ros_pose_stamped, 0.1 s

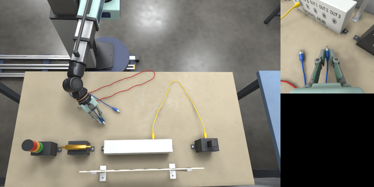R 60 -749 41, 50 -56 -66, -74 -67 0, 13. Camera 189 -983 1073, 7 34 -94, 100 -2 6
pose: {position: {x: 0.0600, y: -0.7487, z: 0.0411}, orientation: {x: 0.832, y: -0.370, z: 0.378, w: 0.170}}
gripper: {position: 0.0134}

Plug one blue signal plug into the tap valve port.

pose: {position: {x: 0.0204, y: -0.7653, z: 0.0481}, orientation: {x: 0.766, y: -0.492, z: 0.348, w: 0.225}}
gripper: {position: 0.0005}
